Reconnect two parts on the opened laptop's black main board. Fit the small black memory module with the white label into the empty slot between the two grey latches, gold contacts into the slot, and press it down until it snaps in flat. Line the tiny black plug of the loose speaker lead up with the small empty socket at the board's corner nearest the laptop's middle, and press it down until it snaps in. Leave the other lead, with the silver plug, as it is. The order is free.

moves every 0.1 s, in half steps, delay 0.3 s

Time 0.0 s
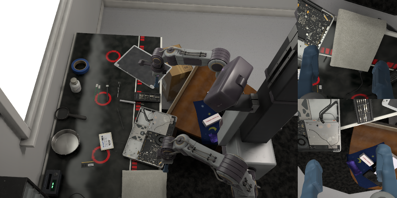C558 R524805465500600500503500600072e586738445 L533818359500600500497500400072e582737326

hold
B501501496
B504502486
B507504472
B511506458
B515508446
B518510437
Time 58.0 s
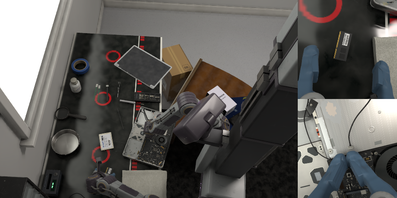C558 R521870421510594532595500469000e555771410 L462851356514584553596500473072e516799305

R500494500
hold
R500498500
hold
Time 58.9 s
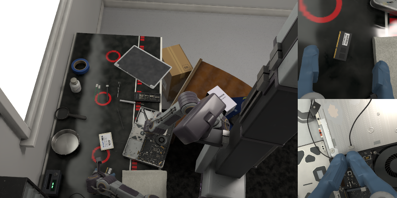C558 R521868422511594532595500469000e556770410 L462851356514584553596500473072e516799305

R500508500
hold
hold
hold
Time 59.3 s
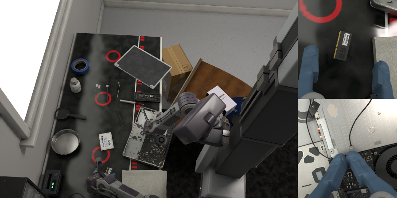C558 R521869422511594533595500469000e555771410 L462851356514584553596500473072e516799305

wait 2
R502502499
R502504499
R502506499
R500508500
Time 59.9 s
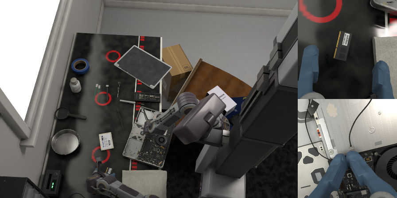C558 R521869422511594533595500469000e555771410 L462851356514584553596500473072e516799305

R500510500
R502512499
R502514499
hold
R502516499
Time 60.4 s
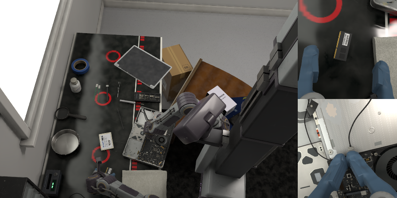C558 R521870421511594533595500469000e555771409 L462851356514584553596500473072e516799305

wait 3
R502510499
R500506500497500499520
R500500500
R501496502496500500500
R497492503485500505500
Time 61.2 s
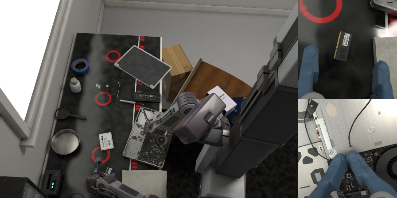C558 R521870421510594533595501469000e555771409 L462851356514584553596500473072e516799305

R494490505471500509500
R492490506462498513500
R494488507456498514500
R496490506454498514500
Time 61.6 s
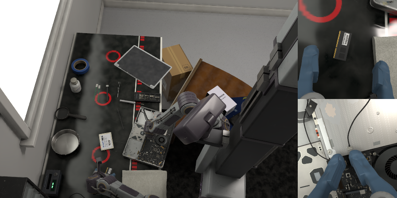C558 R522869421510595531595500469011e556771411 L463851356514584553596500473072e516799305

R495490504456500515500
R495492504467500510500
hold
hold
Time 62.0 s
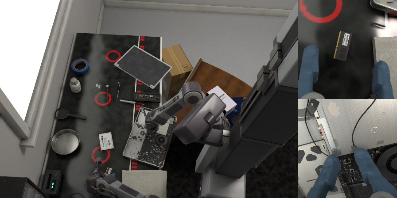C558 R520867423502600507595500469020e563769427 L462851356514584553596500473072e516799305

R499500498496500502500
hold
hold
R497480497500500500480 L501504502500500500472
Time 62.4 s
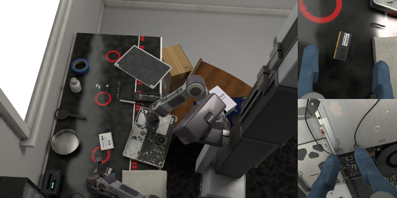C558 R520867423499600496595500470020e566769432 L462851356514584553596500473072e516799305

R493460494500498500500 L502506504
R483454488503484503500 L500510504
R476462482505470506500 L501512506
R470478477509458509500 L500512504
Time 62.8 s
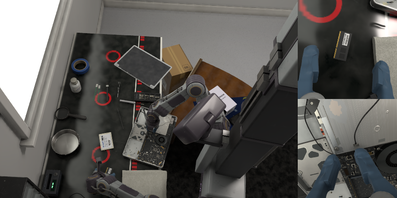C558 R520866423499600495595500469020e566769432 L462851356514584553596500473072e516799305

R463490471509452511500 L500510504
R459498468509450511500 L502510504
R458502466509450511500 L500510504
R458502466509450511500 L502512505
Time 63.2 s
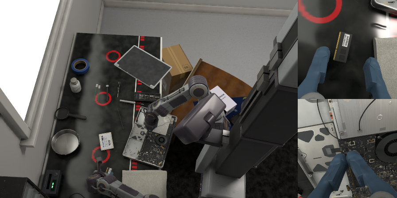C558 R516860420496600498599504484000e567766427 L463853357514584553596500473044e516800305

R458504466509450511500 L501512506
R457502464509450511500 L502512505
R457502464508450512500 L500512504
R457502464508450512500 L500512504
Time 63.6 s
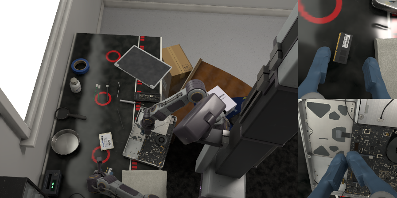C558 R511860416491600501599509508000e564766423 L463854358514584553596500473044e516800306

R457504464510450513500 L501512506
R458502466510450513500 L501510506
R457502464510448513500 L502510505
R457502464509448511500 L502510504
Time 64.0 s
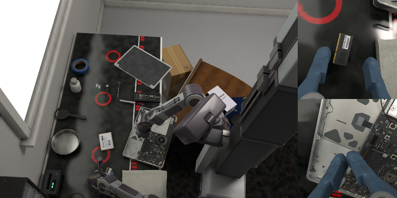C558 R503860409484599502591514538000e560768416 L463856358514584553596500473044e516802306

R457502464508450512500 L502512505
R457502464508450512500 L501512506
R457504464508450512500 L501512506
R457502464510450513500 L501512506
